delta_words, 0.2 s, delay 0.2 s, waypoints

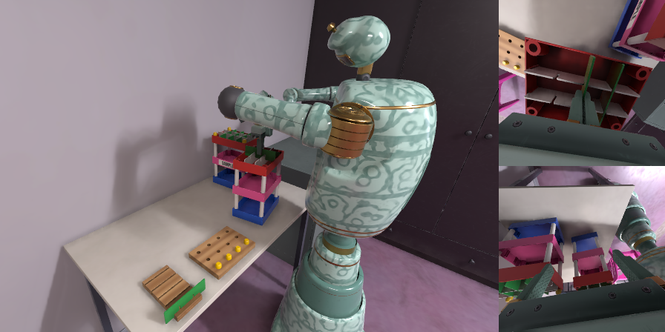R 189 375 1247, -22 87 -45, 90 0 -44, 110. L 62 381 974, 0 100 0, 44 0 90, 2. Base. Camera 679, 2 42 91, 100 -4 0

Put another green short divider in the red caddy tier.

R right 0 tipaway 0 L down 10 tipaway 0 close 2 B500500500
